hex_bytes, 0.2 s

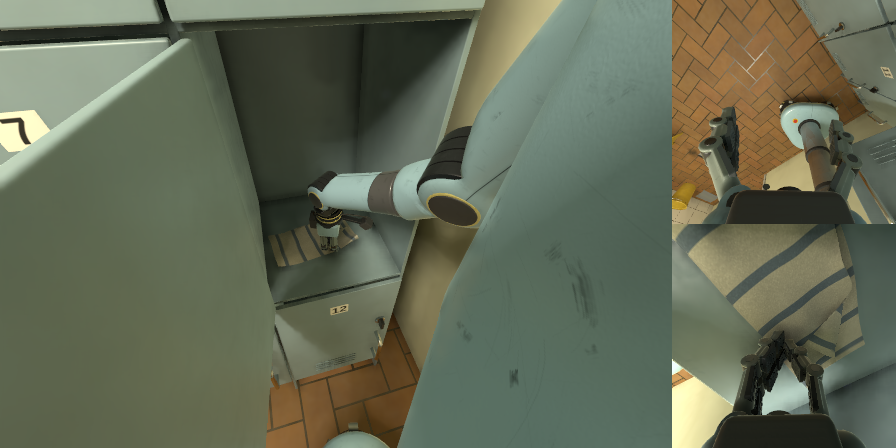R -15 586 505, 1 98 17, 13 -17 98, 0. L -493 364 -77, 0 100 0, 50 0 87, 104. Camera 1302, 0 70 71, 100 0 0

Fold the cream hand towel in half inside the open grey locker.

7E98AD8127E480181CFFF800801800800800800000
